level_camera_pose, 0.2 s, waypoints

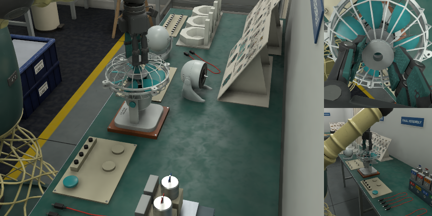R -85 591 1140, 0 100 -1, 41 -1 -91, 49. Base. Camera 844, 0 57 82, 100 1 0
R479648535500600499541499409049 B500500500

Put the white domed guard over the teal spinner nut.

R479648535500600499541499409040
